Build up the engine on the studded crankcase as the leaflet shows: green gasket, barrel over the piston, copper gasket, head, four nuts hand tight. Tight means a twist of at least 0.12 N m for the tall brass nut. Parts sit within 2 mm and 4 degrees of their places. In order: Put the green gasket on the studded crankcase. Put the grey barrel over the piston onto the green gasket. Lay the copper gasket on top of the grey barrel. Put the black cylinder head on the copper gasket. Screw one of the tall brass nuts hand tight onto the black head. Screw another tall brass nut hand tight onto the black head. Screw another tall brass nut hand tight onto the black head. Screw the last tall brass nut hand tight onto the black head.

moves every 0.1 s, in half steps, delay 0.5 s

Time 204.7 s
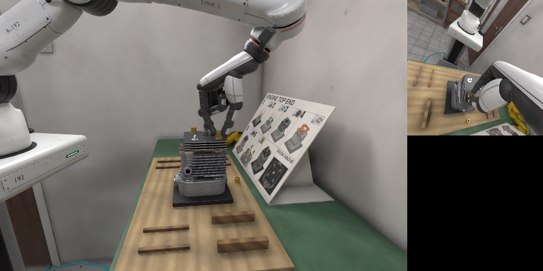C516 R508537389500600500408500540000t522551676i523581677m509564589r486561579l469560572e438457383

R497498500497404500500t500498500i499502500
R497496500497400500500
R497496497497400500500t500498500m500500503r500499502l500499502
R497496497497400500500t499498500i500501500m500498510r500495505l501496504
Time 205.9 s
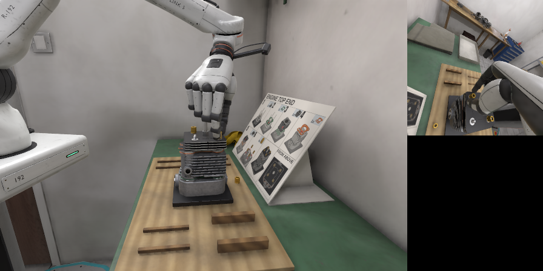C516 R508538388499600500471500404008t522545677i522587678m510562597r486557587l469557578e419437398

Rm500501502
Rt500503500i500498500m500501502
Rt500505500i500496500
R497498497i500496500
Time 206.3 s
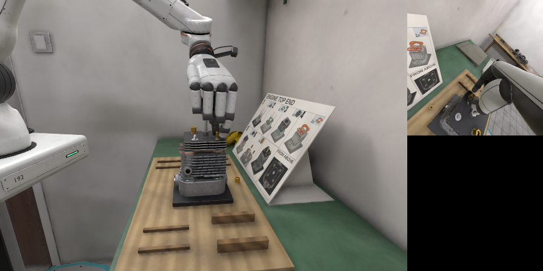C516 R508538388499600500532500405008t522545677i522588678m509560602r486557593l469555584e403426395

R497498497500508500500t499500500i500499500
R497498497500520500500t500508498i501492498m500500498r500500498l501500499
R499498498500552500500t501517495i502484495m500500495r500500496l501501496
R499498498500584500500t502525491i504477491r500500496
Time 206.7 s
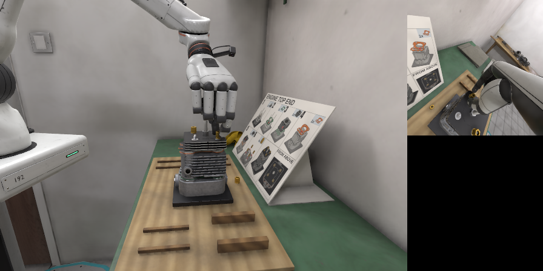C516 R508537388500600500533500405005t522547677i522586678m509561605r486557594l469555584e403426395

R499498498500600500500t503522492i504481493m500500495r500500496l501501496
R499498498501602502500t504520493i503483493m500500495r500500496l501501497
R497498497501602502500t504518494i502484494r500500496l501501497
R497498497501602502500t504516495i501485495m500500496r500501496l500501497
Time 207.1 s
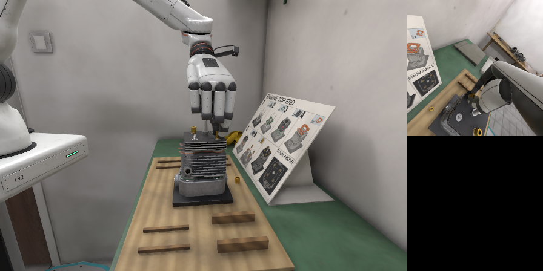C516 R508537388500600500521500402000t521550676i523582677m509561605r486557593l470555584e404427396

R497498497501602502500t504516495i502487495m500500496r500501496l500501497
R499500498503604500500t504515496i502487496m500500496r500501496l500501497
R499500498504602499500t504513496i502489496m500500496r499501496l500501497
R497498497504602499500t504512497i501490497m500501496l500501497
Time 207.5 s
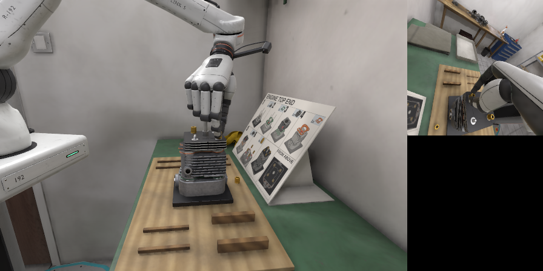C516 R508537388501600499441500419000t520552676i523581677m509562597r486557587l470557578e425443398

R497498497504592502500t503510497i501491497r499502498
R499498498506580500500i501492497m500502498
R499498498504548499500t503509497i501493498r500502499
R496498498503516497500i501493498m500501499r500502499
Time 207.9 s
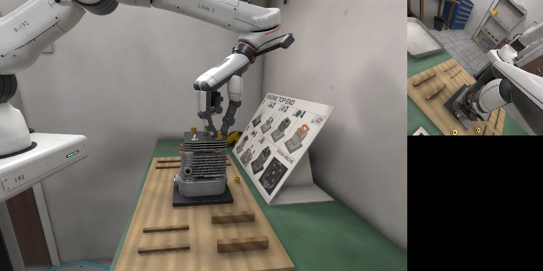C516 R508537388501600498401500484000t521552676i523581678m509562593r486558582l470559574e437456391

Rt503510497i501492498
Rt502511497i501491497
R499498498502498499500t502509498i501493498
R499498498500486500500t501503499i501498499
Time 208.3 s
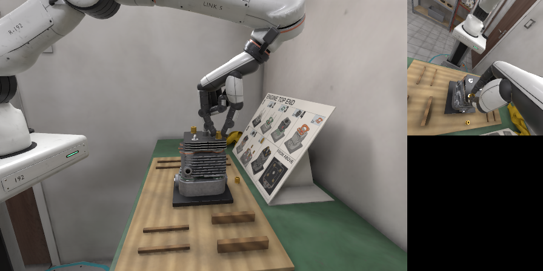C516 R508537389499600499408499539000t521551676i523582677m510564590r486560580l469559572e439458383

R499498498500470500500t500499500i500501500r500499500
R497500500500448500500t500498500i500501500
R496500498500426500500t500498500i500501500
R496498498497412500500t500497500i500502500r500501500
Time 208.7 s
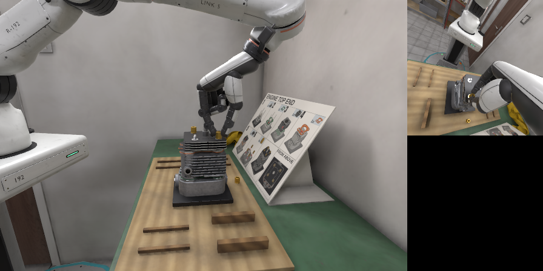C516 R508537389500600500408500540000t521551676i523581678m510564589r486561579l469559572e438457383

R497498497497404500500t500497500i500502500
R497498500497400500500
R497498500496400501500i499501500m500500503r500499502l500499502
R497496500496402498500t500499500i499502500m500495506r500498506l501496504
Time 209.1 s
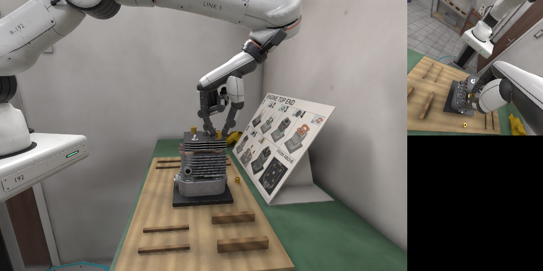C516 R508537388500600501400500503005t522549677i523584678m510564589r486560580l469559572e438458388

R499496498496402498500m499499508r500498505l501497507
R499494498496402498500m500497507r500498509l500499504
R497496500499402498500m499501509l500500503
R497496500499402498500r500499506l500500502
